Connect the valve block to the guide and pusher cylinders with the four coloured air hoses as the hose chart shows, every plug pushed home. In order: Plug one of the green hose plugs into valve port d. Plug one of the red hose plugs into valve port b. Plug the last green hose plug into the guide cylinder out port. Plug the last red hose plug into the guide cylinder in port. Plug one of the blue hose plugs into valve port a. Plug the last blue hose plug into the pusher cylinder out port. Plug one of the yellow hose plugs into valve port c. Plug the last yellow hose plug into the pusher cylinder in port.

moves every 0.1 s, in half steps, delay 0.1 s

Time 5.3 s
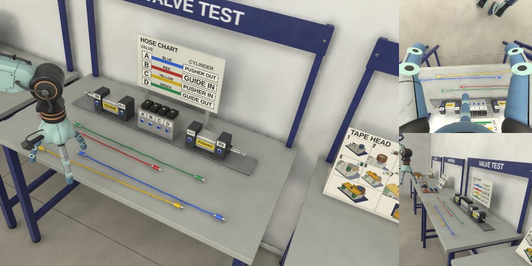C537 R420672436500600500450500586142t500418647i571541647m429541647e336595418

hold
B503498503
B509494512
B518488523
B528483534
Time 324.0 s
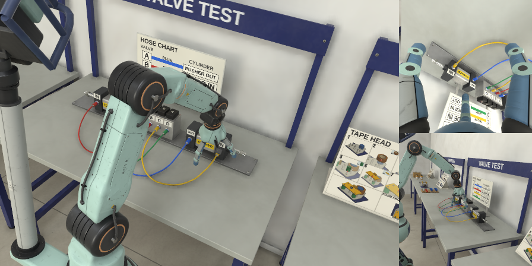C537 R534700494513596525405504531142t500418647i571541647m429541646e474599420

R502474464496500502500
R504480475496500502500
R504486481496500502500
R503494490
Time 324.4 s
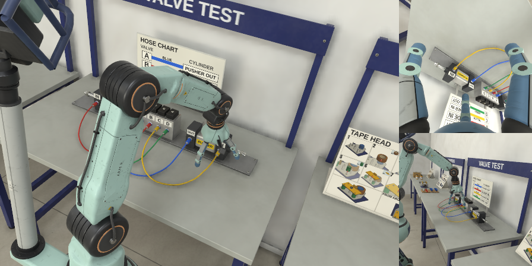C537 R535694487511597522405504531142t500418647i571541647m429541646e472597417

hold
hold
hold
hold
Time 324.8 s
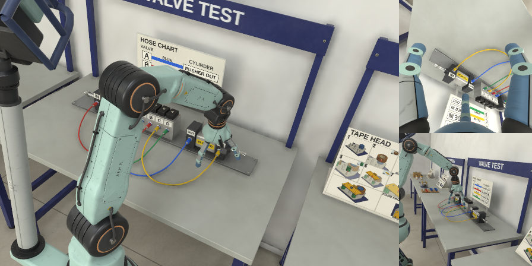C537 R535694486511597522405504531142t500418647i571541647m429541646e472597417

hold
hold
hold
hold
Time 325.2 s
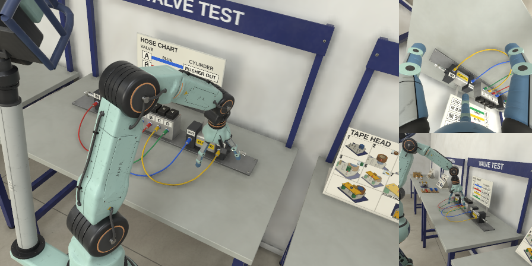C537 R535694486511597522405504531142t500418647i571541647m429541646e472597417

hold
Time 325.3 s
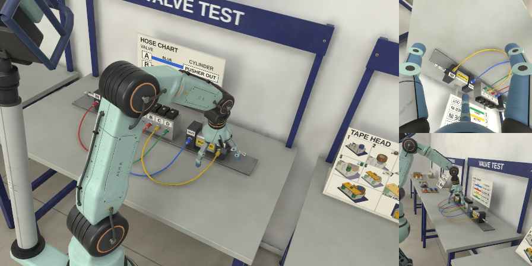C537 R535694486511597522405504531142t500418647i571541647m429541646e472597417

hold
hold
hold
hold
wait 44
done
